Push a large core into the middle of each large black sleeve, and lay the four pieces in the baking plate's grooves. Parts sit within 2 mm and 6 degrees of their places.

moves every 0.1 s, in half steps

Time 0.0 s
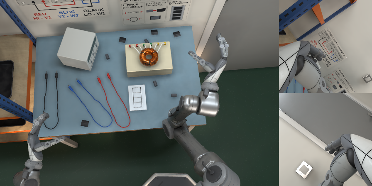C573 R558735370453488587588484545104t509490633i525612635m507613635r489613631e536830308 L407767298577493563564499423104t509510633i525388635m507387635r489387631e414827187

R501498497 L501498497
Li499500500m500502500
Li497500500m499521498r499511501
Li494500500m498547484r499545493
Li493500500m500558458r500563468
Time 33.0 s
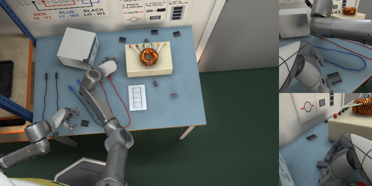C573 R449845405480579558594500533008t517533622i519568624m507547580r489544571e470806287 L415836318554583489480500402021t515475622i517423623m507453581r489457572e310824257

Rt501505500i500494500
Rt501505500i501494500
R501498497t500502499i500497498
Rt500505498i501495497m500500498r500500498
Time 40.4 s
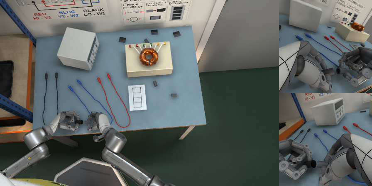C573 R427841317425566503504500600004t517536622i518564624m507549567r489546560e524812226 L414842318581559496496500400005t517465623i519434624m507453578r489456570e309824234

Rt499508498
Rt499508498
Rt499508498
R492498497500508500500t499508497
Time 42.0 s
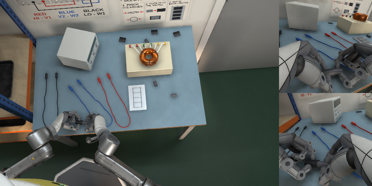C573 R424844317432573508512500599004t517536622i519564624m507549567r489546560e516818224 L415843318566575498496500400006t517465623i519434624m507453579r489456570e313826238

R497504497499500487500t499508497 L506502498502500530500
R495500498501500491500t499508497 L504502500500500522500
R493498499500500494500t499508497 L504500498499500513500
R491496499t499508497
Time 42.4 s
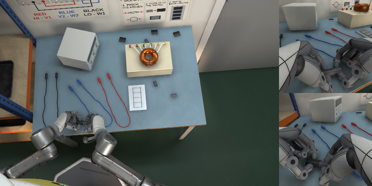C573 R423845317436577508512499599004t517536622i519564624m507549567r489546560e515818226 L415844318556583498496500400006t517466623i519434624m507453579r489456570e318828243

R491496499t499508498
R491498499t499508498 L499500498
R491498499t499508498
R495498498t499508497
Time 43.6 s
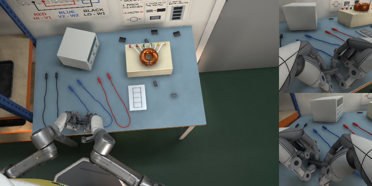C573 R421845317436577508512500599006t517535622i518566624m507549567r489546560e513819227 L415844318555583498496500400006t517466623i519434624m507453579r489456570e318828243

Rt500499500i500501500
Rt500497500i500502499
Rt499493500i499507499m500499503r500499503
Rt499491500i499509499m500499506r500499506
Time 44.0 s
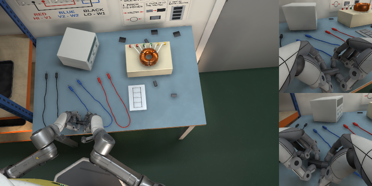C573 R421845317436577508512500599011t517532622i518569623m507548568r489546561e513819227 L415844318555583498496500400006t517466623i519434624m507453579r489456570e318828243

Rt498489500i498511500m500500507r500499506
Ri499508500m500500507r500499506
Rm500500506r500498505
Rm500499505
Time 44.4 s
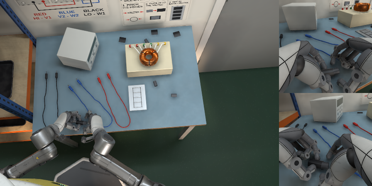C573 R421845317437577508512500599027t515521622i517580623m507548578r489544570e513819227 L415844318555583498496500400006t517466623i519434624m507453579r489456570e318828243

hold
R499498498502498499500r500500501
R501496502500490496500
R503496507498478490500
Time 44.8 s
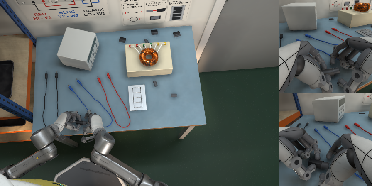C573 R421845318438578505507499600027t515521622i517581623m507547580r489543571e514818229 L415844318555583498496500400006t517466623i519434624m507453579r489456570e318828243

R506496515498464490500
R508498518500454494500e576416603
R507496523500450496500e570402614
R503496527500450496500
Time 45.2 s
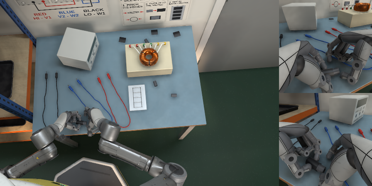C573 R422845321443581486475500597027t515521622i517581623m507547580r489543571e527804248 L415844318555583498496500400006t517466623i519434624m507453579r489456570e318828243

R497496523501462497500
R493498518499476498500
R486498508500488500500
R480496504t500501500
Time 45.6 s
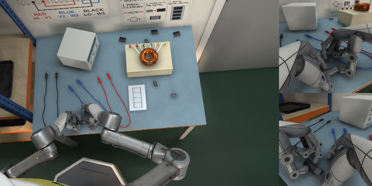C573 R421845324447582477461500592028t515519622i517581623m507547580r489543571e530792262 L415844318555583498496500400006t517465623i518433624m507453579r489456570e318828243

R480498500t500502500
R483498501
Li500502499
Rt501504500
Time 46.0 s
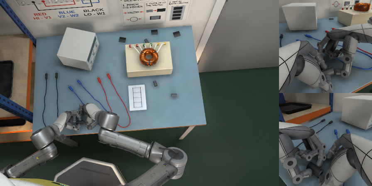C573 R418845324447582477460500592029t514519622i517581623m507547580r489543571e528794263 L415844318555583498496500400006t517465623i518433624m507453579r489456570e318828243

hold
hold
Rt501504499
R500498500
R502498504t501505499
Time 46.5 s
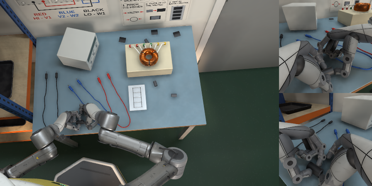C573 R418845324447582478461500592028t515520622i517581623m507547580r489543571e528794263 L415844318555583498496500400006t517465623i518433624m507453579r489456570e318828243

R502498506
R498498505
R491496504t501505499
R484496503
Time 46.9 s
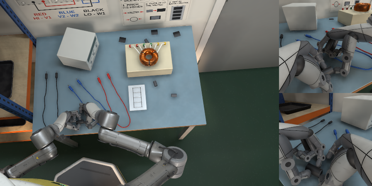C573 R418845325447582477461500592029t514519623i517581623m507547580r489543571e528794264 L415844318555583498496500400006t517465623i518431624m507453579r489456570e318828243

R483496501t501506499 Li501504499
Rt501507499 Lt500499499
Lt500500499i501503499m500500502r500500502
Rt502508498 Li500504499
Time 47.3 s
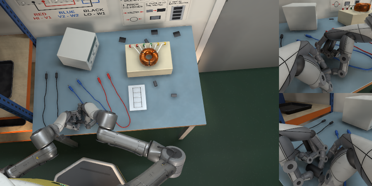C573 R416845325447582477460500592029t514518623i517581623m507547580r489543571e527795265 L415844318555583498496500400006t517464622i518431625m507453580r489456571e318828243

R499498498t502509498 L499498498t500501501
Li501506498
hold
Rt501508499 Li501507498
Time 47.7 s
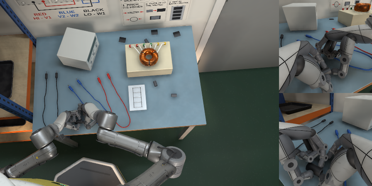C573 R416845325447582477461500592027t515520622i517581623m507547580r489543571e527795264 L415843318555583498496500400007t517465623i518431625m507453580r489456572e318828243

Li501507498
Li501508498
Li501508497
R502496504
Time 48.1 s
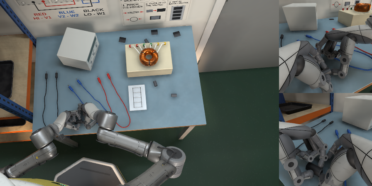C573 R416845325447582477461500592027t515521622i517581623m507547580r489543571e527795264 L415843319555583498496500400006t517465623i518432624m507453580r489456572e318828243

R502496506 Li501508497
R500498504 Li501508497
R495498504
R493498503 Lt500499499i501509497
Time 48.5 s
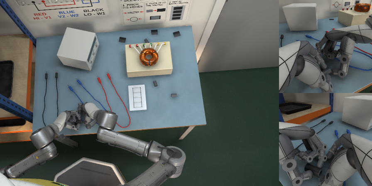C573 R416845325447582477461500592028t515519623i517581623m507547580r489543571e527795265 L415843319555583498496500400006t517465623i518432624m507453580r489456572e318828243

Rt502509498
R494498500
Li501509497
Rt502510498
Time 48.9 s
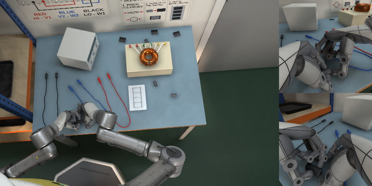C573 R416845325447582477460500592028t515519622i517581623m507547580r489543571e526795265 L415843319555583498496500400005t517464622i518433624m507453580r489456572e318828243

hold
Li502509497
Rt502511498
Li501509497
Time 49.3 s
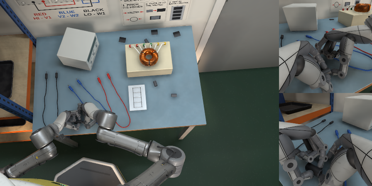C573 R416845325447582477460500592028t515519622i517581623m507547580r489543571e526795265 L415843319555583498496500400005t517465622i519434624m507453580r489456572e318828243

Li501509497
hold
Lt500499500
Rt502512497
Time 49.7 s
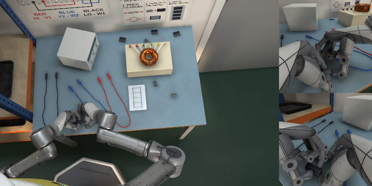C573 R416845325447582477460500592028t515519622i517581623m507547580r489543571e526795265 L415843319555583498496500400005t517465622i518434624m507453580r489456572e318828244

hold
hold
Rt502512498 Lt500499500
Rt502512498
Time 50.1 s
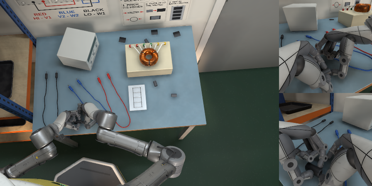C573 R416845325447582477460500592028t515520622i517581623m507547580r489543571e526795265 L415843319555583498496500400005t517465622i518434624m507453580r489456572e318828244

hold
hold
R496496502 Li501506498
Rt501506499
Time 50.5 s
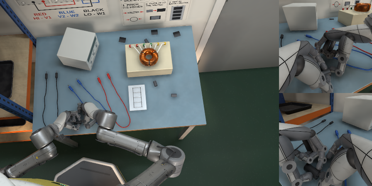C573 R416845326447582477461500592022t516526621i517581623m507547580r489543571e526795265 L415843318555583498496500400005t517466623i519436623m507453580r489456572e318828243

Rt501505499 L499498498t501497500i501505499
Rt501504499
Rt501503499 Lt501496499
Rt500502500 Li501504498
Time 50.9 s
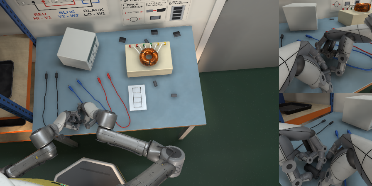C573 R416845326447582477461500592022t516526621i517581623m507547580r489543571e526795265 L415843318555583498496500400005t517465623i519436624m507453580r489456572e318828243

R499496498t500501500 Li500504498
R508496499t500500501 Lt500501499i499500498
R520494500t500499500 Lt499505499i498495499
R524482501t500497500 L499496498t498510499i498489499
